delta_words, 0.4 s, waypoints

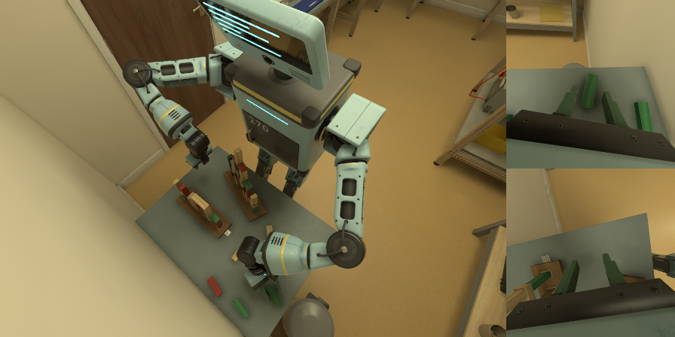R -268 898 546, -19 97 16, 64 0 77, 44. L 43 962 28, 38 74 -56, -83 0 -56, 44. Base. Camera 1009, -2 87 50, 100 3 0

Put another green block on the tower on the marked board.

R right 0 L down 30 B500500500
